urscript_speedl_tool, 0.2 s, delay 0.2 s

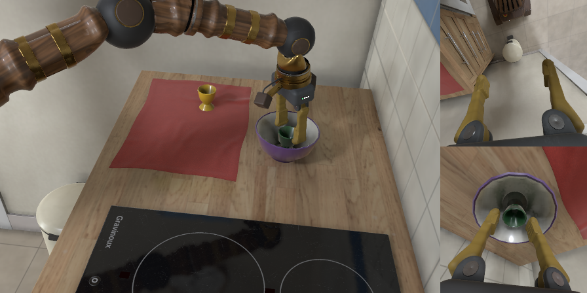R 163 572 768, 9 99 5, -45 0 90, 51. L -557 391 926, -1 100 0, -99 -1 12, 100. Camera 640, 2 63 77, 100 -3 0

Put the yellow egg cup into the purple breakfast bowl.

speedl(in_tool([0.055, 0.184, -0.076, -0.03, 0.08, -0.33]), a=5) # right
rq_move(67) # right
speedl(in_tool([0.000, 0.000, 0.000, 0.00, 0.00, 0.00]), a=5) # left
rq_move(0) # left
